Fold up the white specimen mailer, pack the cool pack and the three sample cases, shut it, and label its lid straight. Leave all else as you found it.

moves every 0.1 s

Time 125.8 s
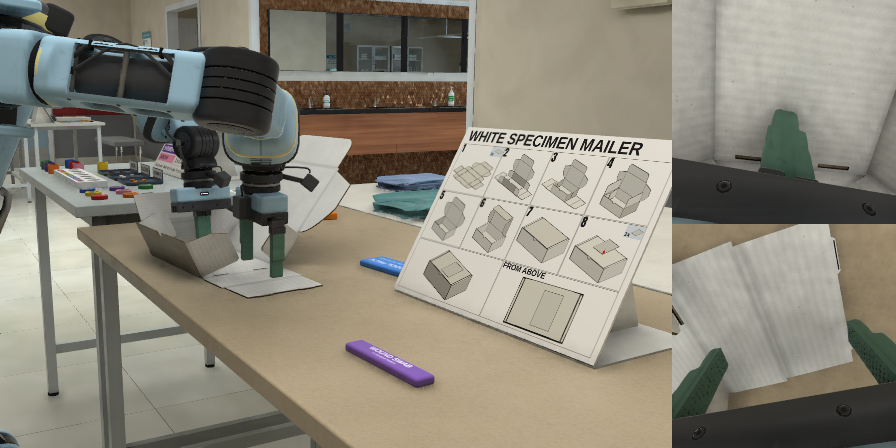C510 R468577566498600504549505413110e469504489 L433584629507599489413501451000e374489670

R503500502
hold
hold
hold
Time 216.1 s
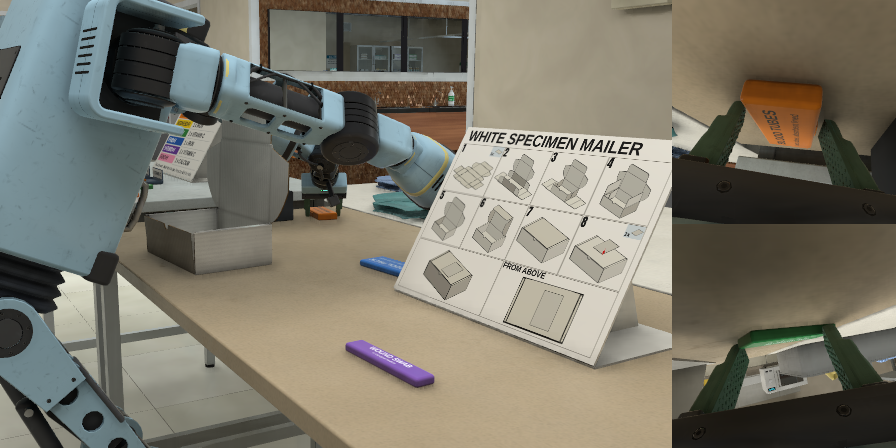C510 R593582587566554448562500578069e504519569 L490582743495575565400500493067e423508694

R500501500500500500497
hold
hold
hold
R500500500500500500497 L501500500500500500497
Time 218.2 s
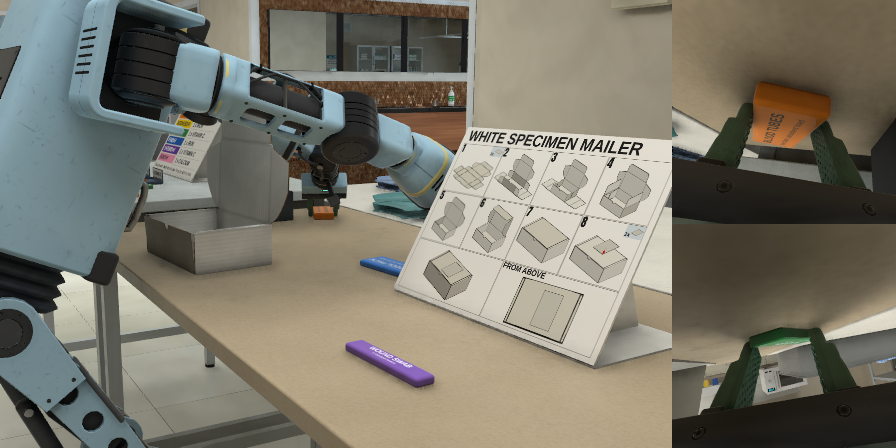C510 R592582587566554448562500579045e505519569 L490582743495575565400500493053e423508694

R500500500500500500497
R500499500500500500508
R500500500500500500497
hold
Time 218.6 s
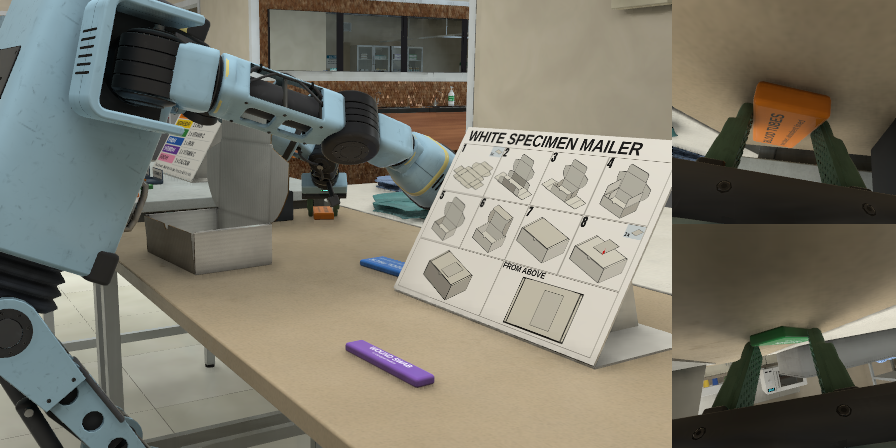C510 R593582587566554448562500579041e505518569 L490582743495576565400500493053e423508694

hold
R500500500500500500497
hold
R500500500
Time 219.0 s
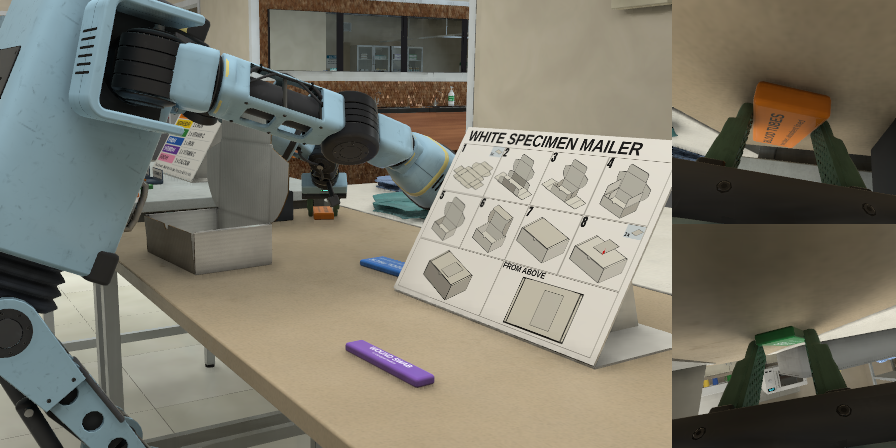C510 R592582587566554448562500578036e505519569 L490582743495575565400500493053e423508694

R500500500500500500497
hold
R500500500500500500497
hold
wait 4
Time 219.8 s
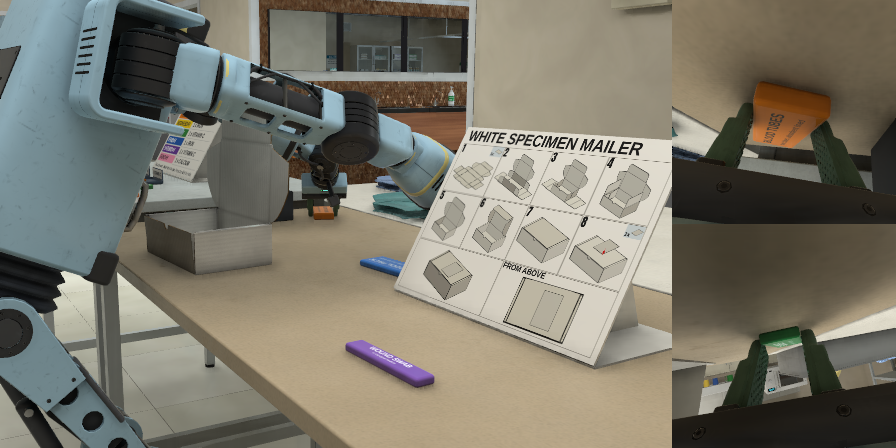C510 R592582587566554448562500578032e505518569 L490582743495575565400500493053e424508694

R496501503501500502500 L500501496498500500500
R491501506503500505500 L499501491496500500500
R486501509506500508500 L499501487494500500500
R483501510508500509500 L499501484492500499500
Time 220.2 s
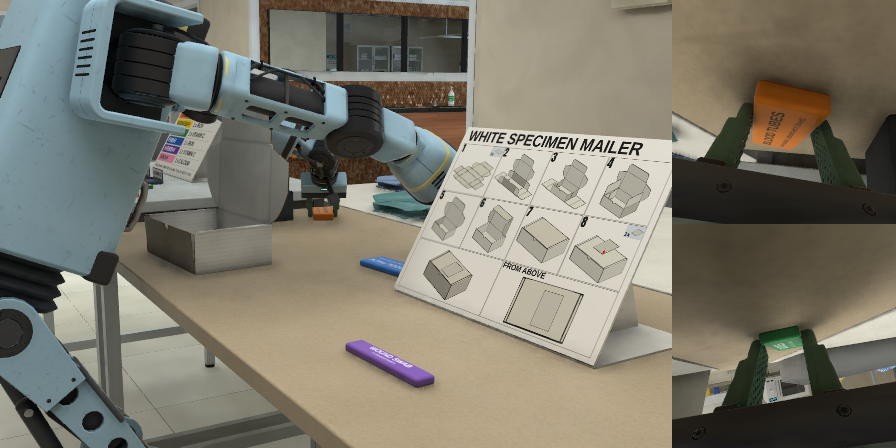C510 R589582590562561451562500579032e507515566 L490582739496579561400500493053e423507695

R481501511508500510500 L498501482491500499500
R480501511508500511500 L498501482491500499500
R481501511508500510500e506487489 L499501482491500500500
R482500511508501510500 L500501482491500500500
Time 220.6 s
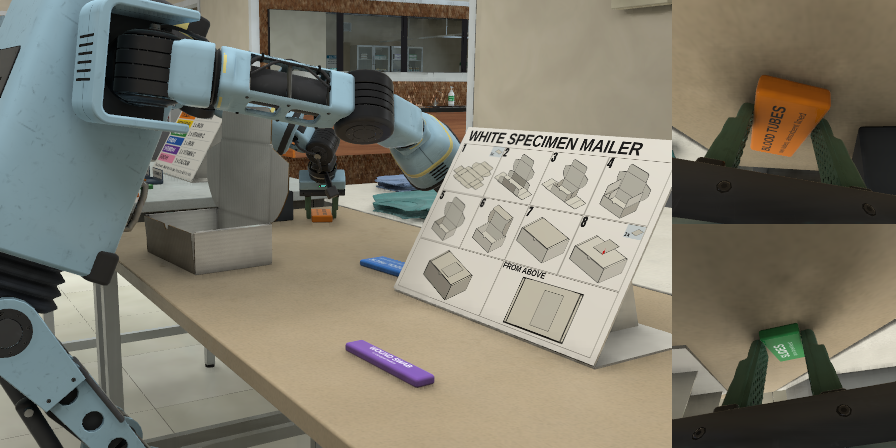C510 R580582594552575459562500579032e511509560 L489582731497586551400500493053e420504698

R481500511509501511500 L500501482491500499500
R481501511509500511500 L499502481491500499500
R481501511508500510500 L498502482491500500500
R481501511508500510500 L498503482491500500500
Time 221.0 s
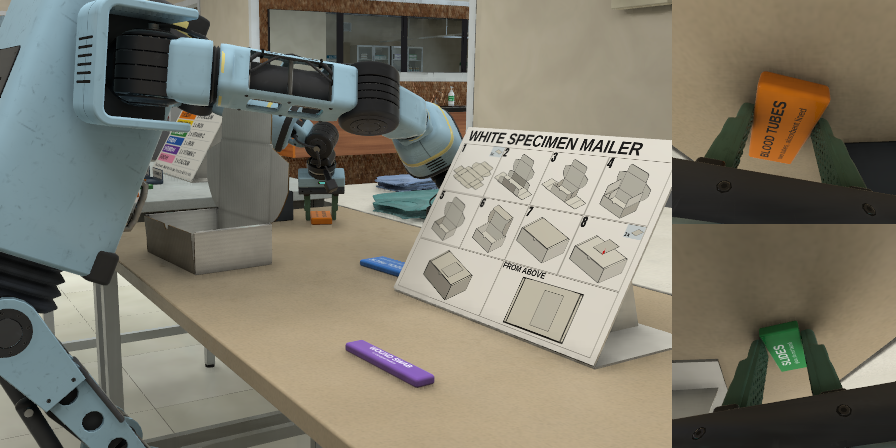C510 R572583599539587469562500578032e513506555 L489582723498592539400500493053e418503700

R481501511508500510500 L498504482491500500500
R481502511508500511500 L498504482490500500500
R480502512508500511500 L498504482490500500500
R481502512508500510500 L498504482491499499496
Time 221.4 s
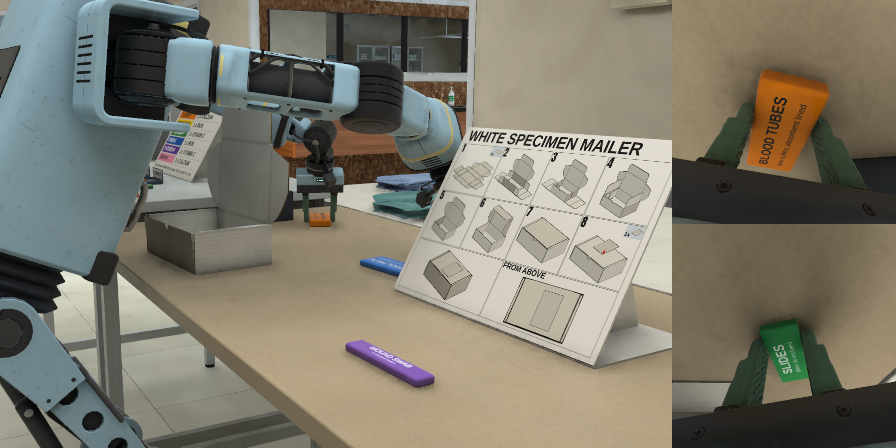C510 R563583604525595480562500578032e513506551 L488582715498596527400500493053e417503702

R481502512508500510500 L498504482491500499508
R481501512508500510500e501499494 L498504482491500500500
R485501509507500508500 L499504485492500500500
R490501506505500506500 L499504489494500500500
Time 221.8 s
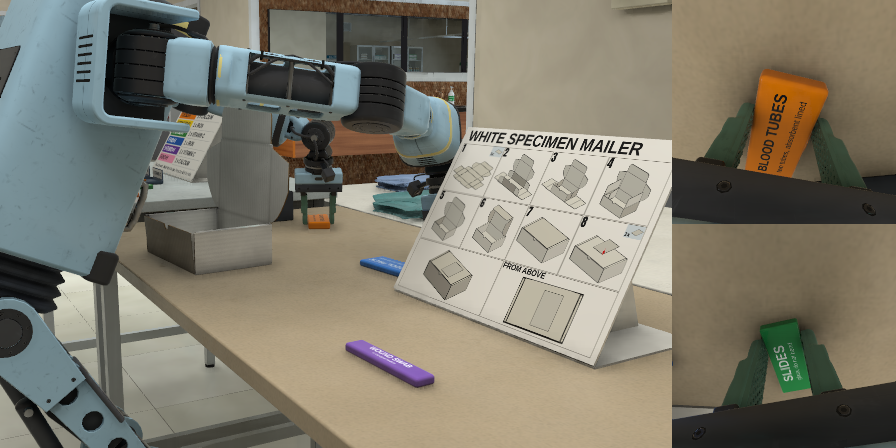C510 R555583609511599491562500578032e514506548 L488583708499599515400500493053e415504703

R494501503
hold
R500501501500500501500
hold
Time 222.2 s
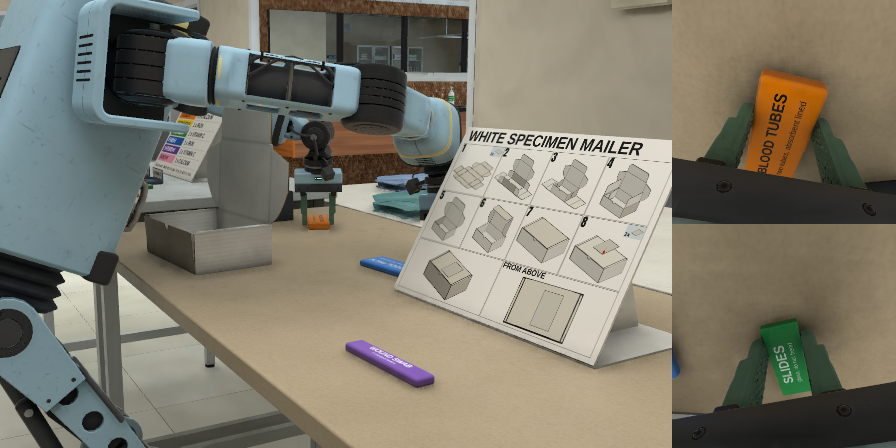C510 R553583610509599493562500578032e514507548 L488583707499599512400500493053e415504703

hold
R500497501500500500497 L500498500500500500506
R499492502 L500491500
R498485504 L500481500
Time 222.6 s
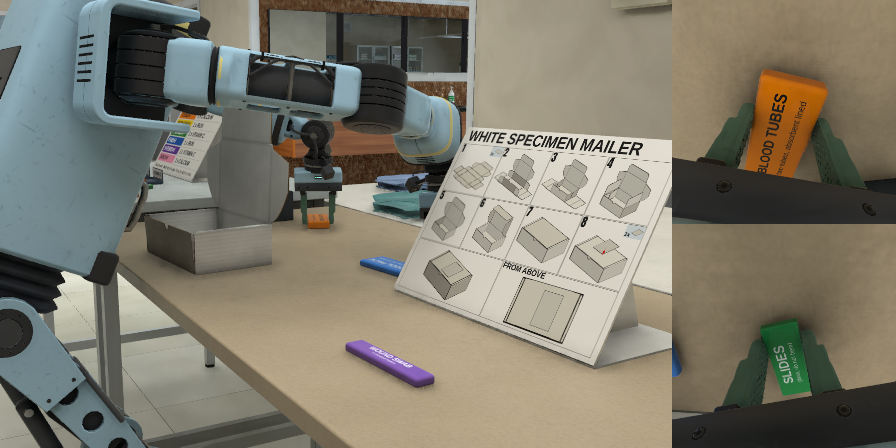C510 R553582610508599493562500578031e514506548 L488581707499599512400500493053e414503704

R497482505500500500497 L498475500500501500500
R496481505500498500500 L495473501500504500500e493481507
R495482506500495500500 L493472503500506500500
R494481506500493500500 L491472504500507501500
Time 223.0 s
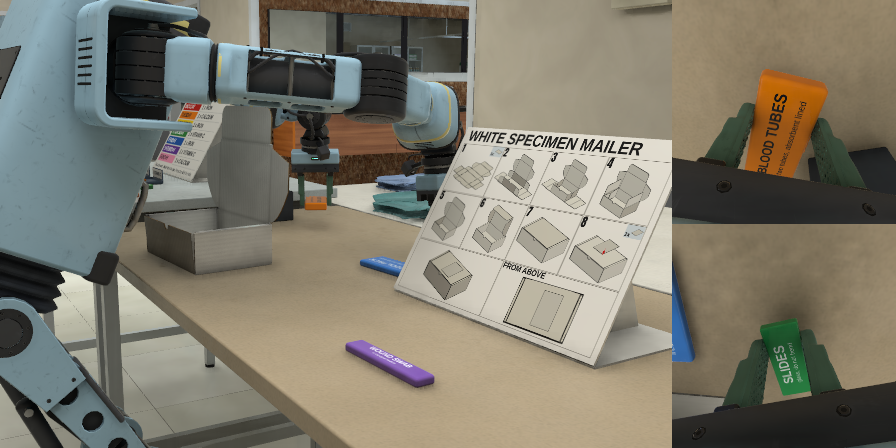C510 R551574613508599494559500581031e515502548 L486570707500599513400501498053e411496707

R492482506500493500500 L490474504500508501500
R491482506500494500500 L488478505500508500500
R490483504500493500500 L486481505500508500500
R490484502500492500500e501488495 L484484506500510500500
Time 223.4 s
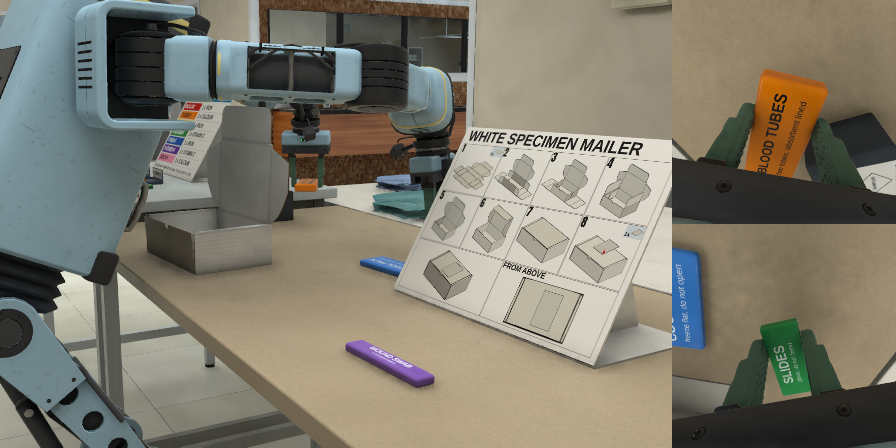C510 R547566615509599495550500587031e515498546 L480559709502599512401500510053e404490711

R490484501500492500500 L483486507500512500500
R490485499500491501500 L481487508500512500500
R491485497500490501500 L479490509500512501500
R490486496500489500500 L478492511500512501500
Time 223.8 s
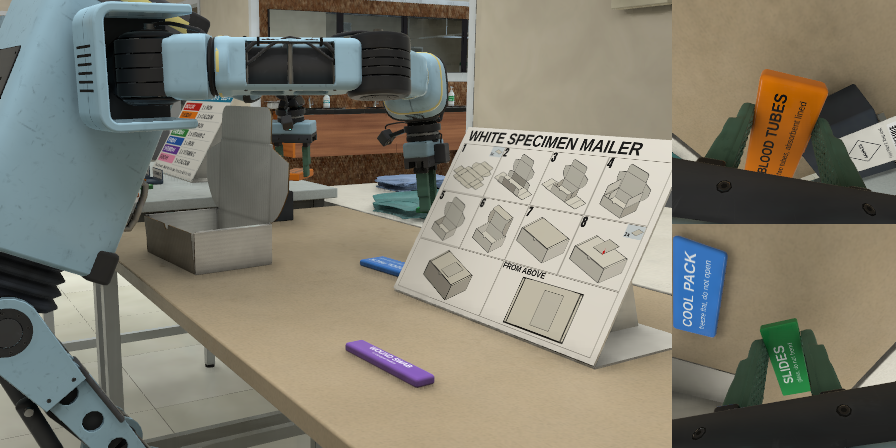C510 R543559615509599496538500593031e515494543 L472554712504599512404500529053e394487716

R489488495500489500500 L477494511499512500500
R491491495500492500500 L479496509499510500500
R493494497500494500500 L484498507500507500500
R497497498 L491499504
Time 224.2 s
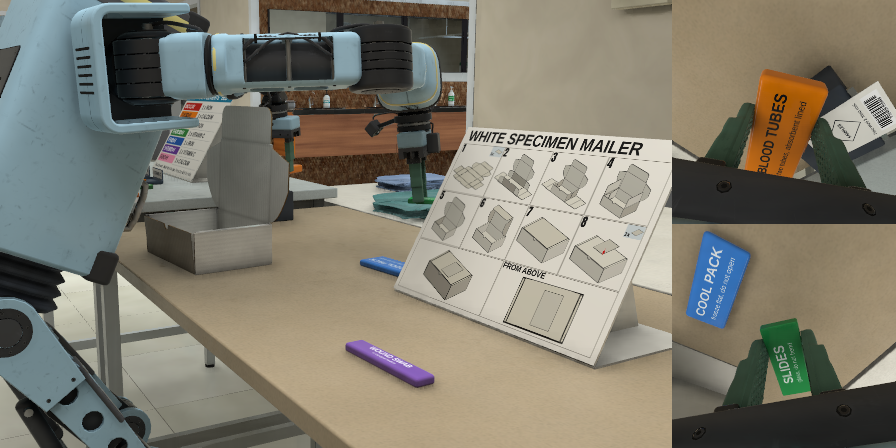C510 R539555613510599498525500597031e516492539 L463552716506599511410501543053e384487719

hold
hold
hold
B496500500
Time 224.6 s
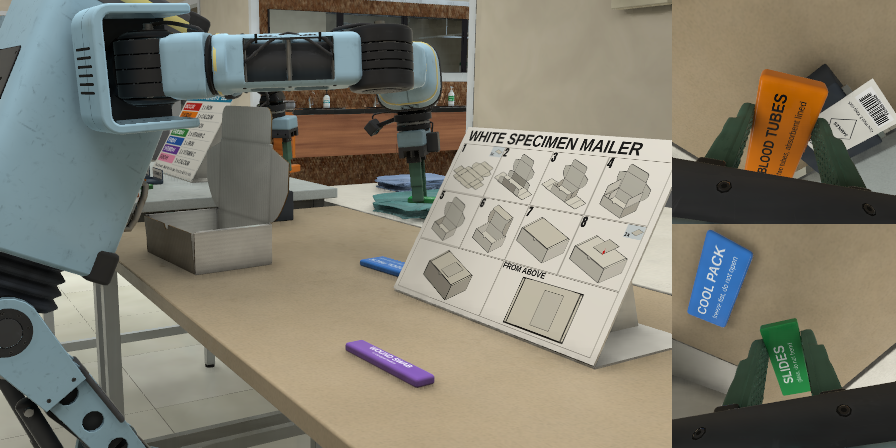C510 R539554612510599498524500597031e516492539 L462552717506599511410500543053e383487719

B484500500
B469500500
B455500500
B448500499
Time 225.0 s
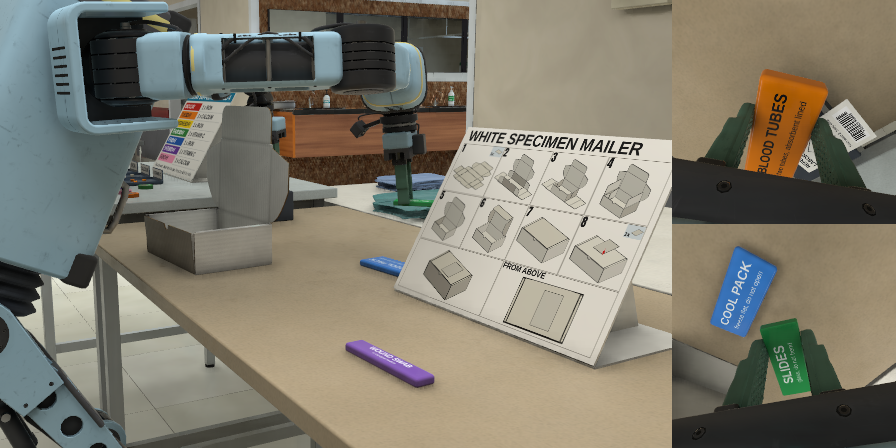C510 R529555606510599498524500597031e506492532 L453552710505599511410500543053e373487713

B448500499
B454500500
B466500500
B482500500
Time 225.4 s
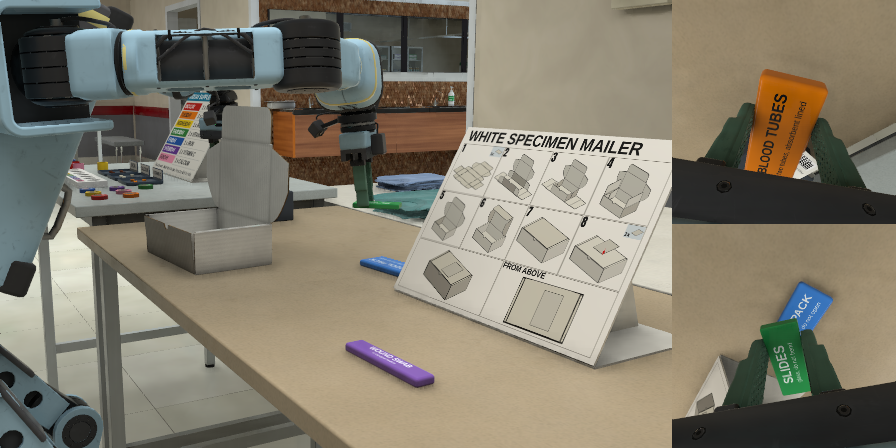C510 R511554594510599498524499597031e489492520 L435551698506599511410501544053e356487701

hold
hold
hold
hold
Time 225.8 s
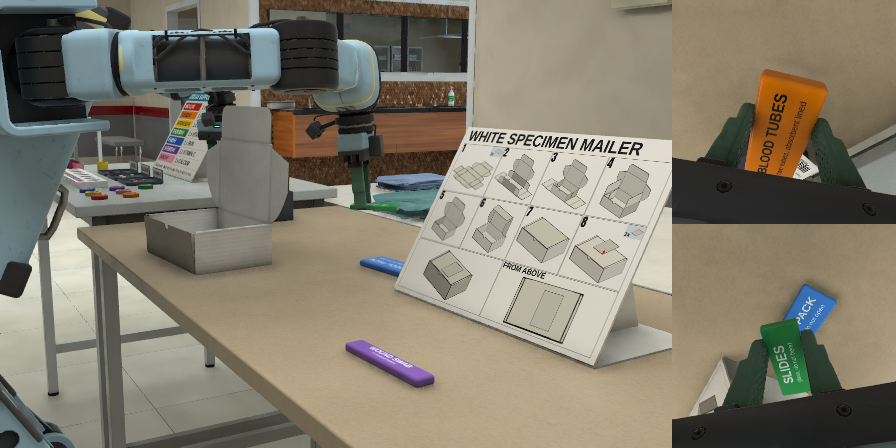C510 R512555594510599498525500597031e488492520 L435552698505599511410500544053e356487701

hold
hold
hold
hold
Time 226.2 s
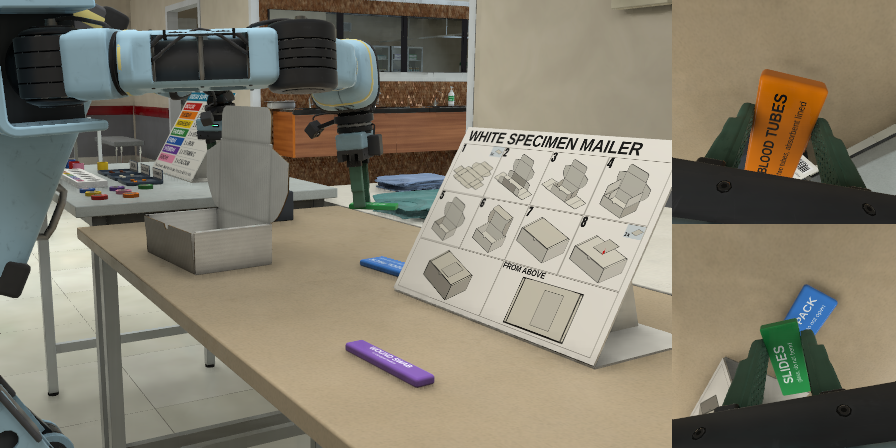C510 R511554594510599498524500597031e488492520 L435552698506599511410500544053e356487701

hold
R495499492 L496500498
R491499484500499500500 L491500497500501500500
R486499476500498500500 L486499495
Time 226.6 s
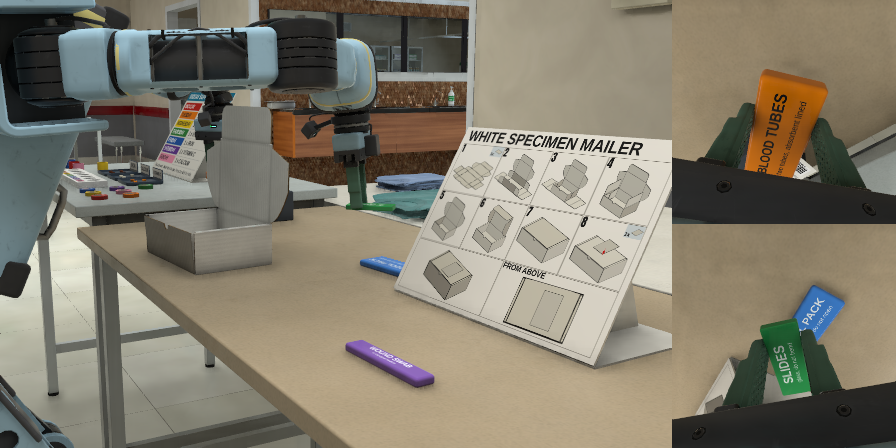C510 R509554590510599498524500597031e488492516 L433552697506599511410500544053e354487701

R480500472500498500500 L483499494500501500500
R477500472500498500500 L482499494500502500500
R477500474500498500500 L483500494
R476500477499498500500e496497476 L484501493500501501500
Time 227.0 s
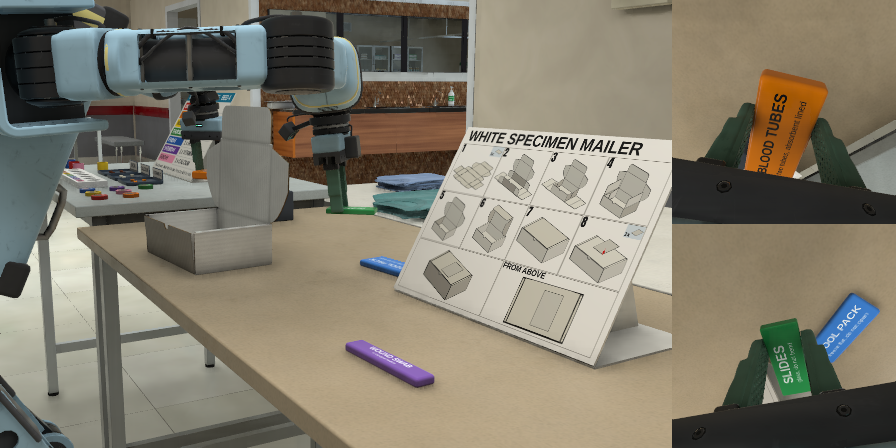C510 R500554578511599499521499598031e487492502 L425552694506599511411501546053e347487703

R475500479499497501500e496496480 L484501492500502501500
R474500482500496501500e495498481 L483500492
R472499484500495501500 L483499492500501500500
R467499488500493500500 L484499491500502500500
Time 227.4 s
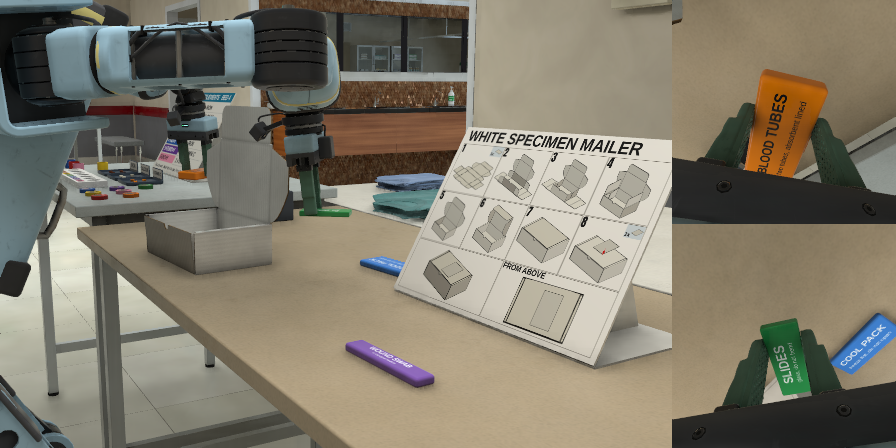C510 R488554570511599499515499599031e485491493 L418551691506599511412500548053e340487703

R462503491499492500500 L484502490
R461501496499492500500 L485500490500501500500
R461500500500491501500 L485500490500502500500
R462499504500491501500 L485500490499504500500
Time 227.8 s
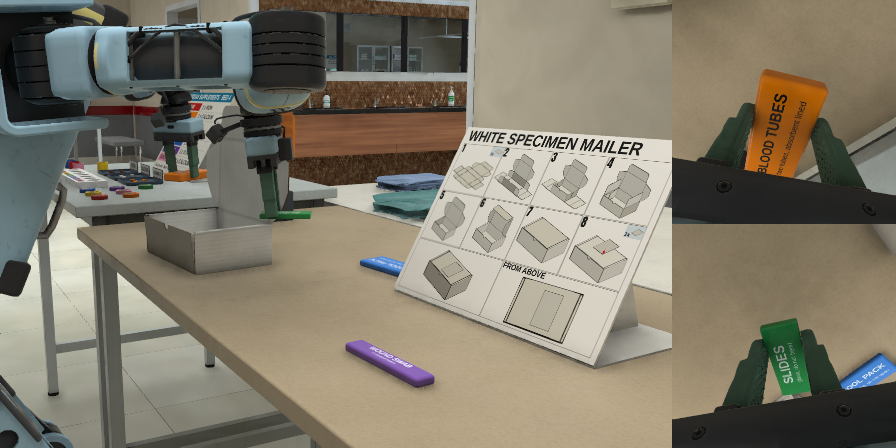C510 R471554567511599500502500600031e485492493 L411552686506599511414500550053e335488703

R465499508500491500500e505496520 L485500489499505500500
R471499513500491500500e506495526 L485500487500506500500
R476500518500490501500e506497529 L485500486500506500500e490499499
R479500522500489501500 L486500486500506500500
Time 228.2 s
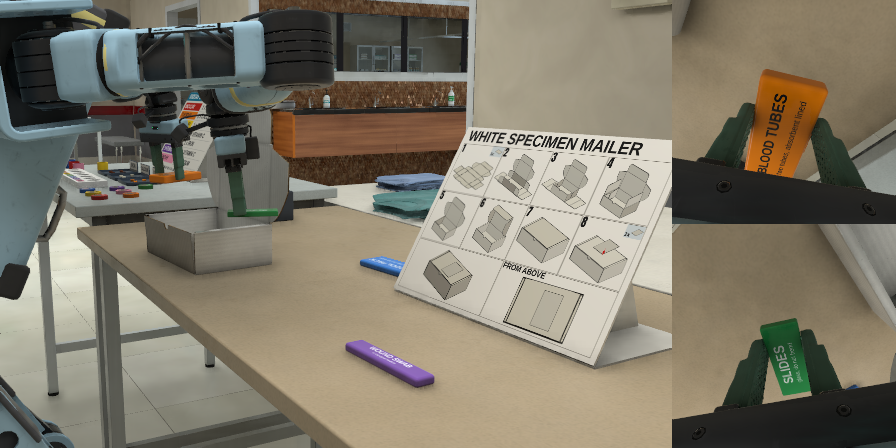C510 R457554573511599501487500599031e487491504 L404552681507599510418500558053e329488703

R480500525500489500500 L487499485500506500500
R479502527499489500500 L486501484500506501500
R479502529500489500500 L488501485500506500500
R479502530501489500500 L490500485500506500500
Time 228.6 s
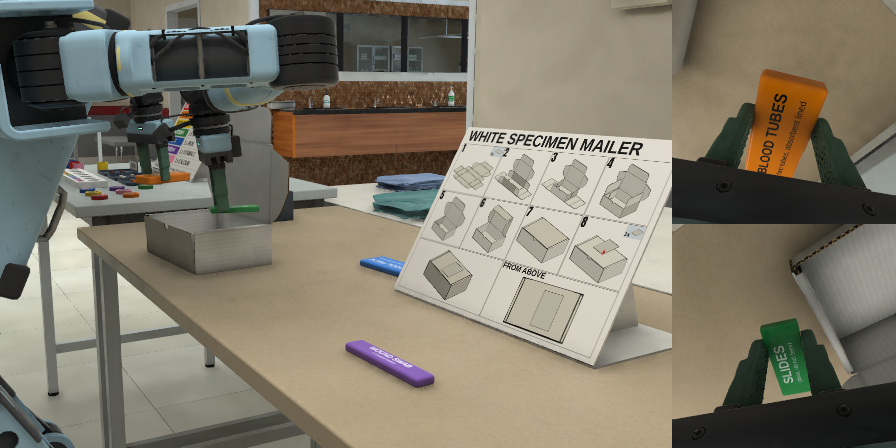C510 R448555584510599503470501596031e488491521 L399552674508599510424500565053e326489703

R479502530500489500500 L491500485500506500500
R479503529500489500500 L494500486499507500500
R480505528500489501500e492501534 L496501487499507500500
R483508529500490501500 L500500486500507500500
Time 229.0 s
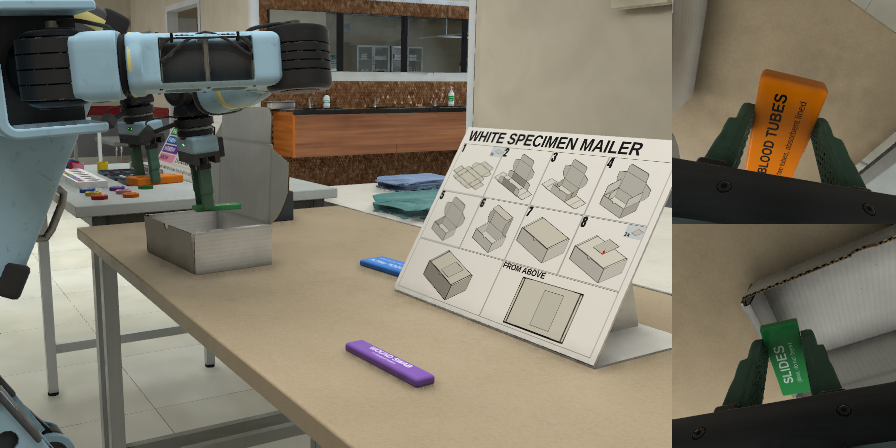C510 R439556597509599504455501589031e485492538 L396552668509599508431500572053e325489703

R487510528501491500500 L503500484500507500500
R490510523501493500500 L504500485500507500500
R494507517501495500500 L504499489500505500500
R497504509500497500500 L502499494
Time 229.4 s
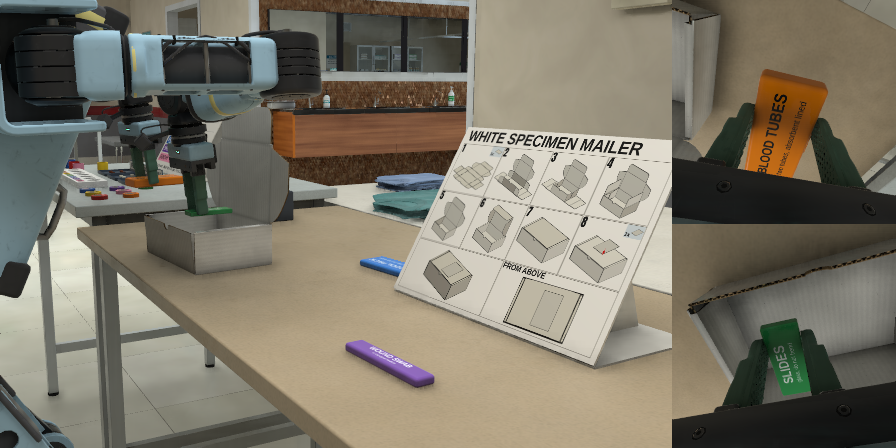C510 R434560608509599506445500584031e481494548 L397552662510599508438500579053e331488703

hold
hold
hold
hold
R501504501
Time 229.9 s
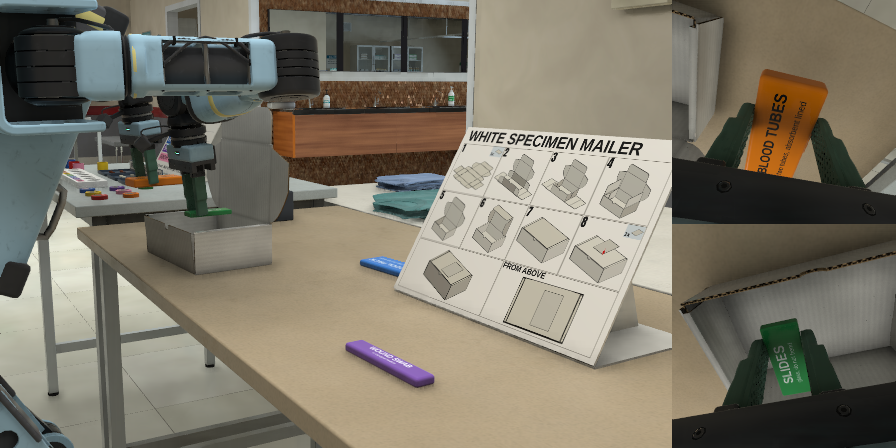C510 R434560608509599505444500583031e481495549 L397552661510599507438500579053e331488703

R502508501
R502512502
R503515504
R502517503
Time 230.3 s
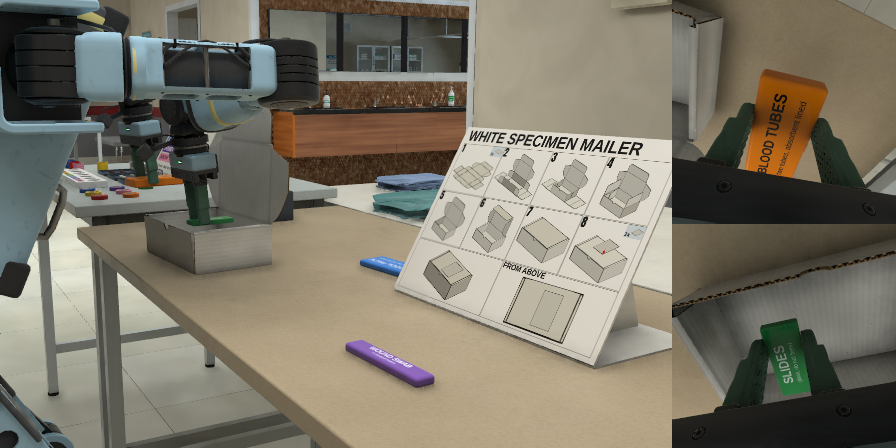C510 R435566609509599505444500583031e481498549 L397552661510599507438500579053e331488703

R502517502
R501517501
R501517501
R501517500
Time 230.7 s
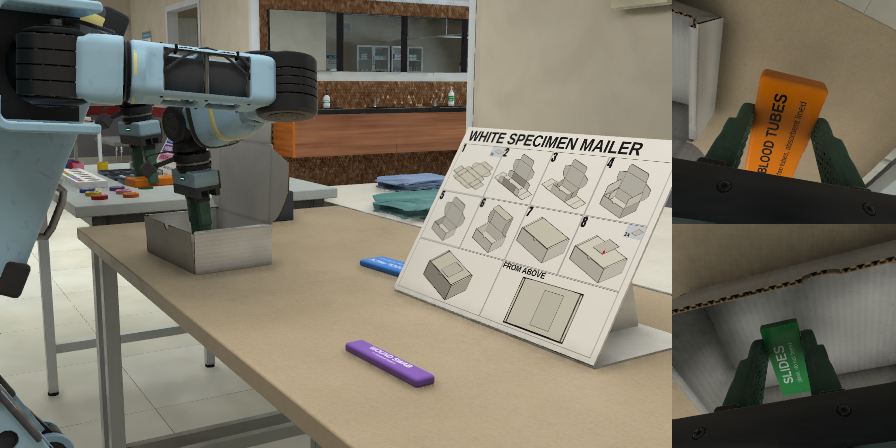C510 R435573610509599505444500583031e480502550 L397552661510599507438500579053e331488703

R501517500
R500517500
R500515501e499505502
R500512500
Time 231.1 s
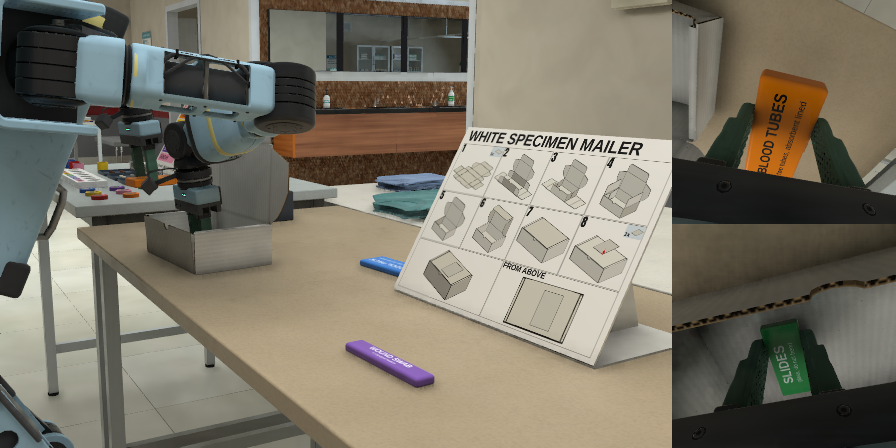C510 R436581610509599505444500583031e480506550 L397552661510599507438500579053e331488703

R500508500501500500512
R500505500
hold
hold
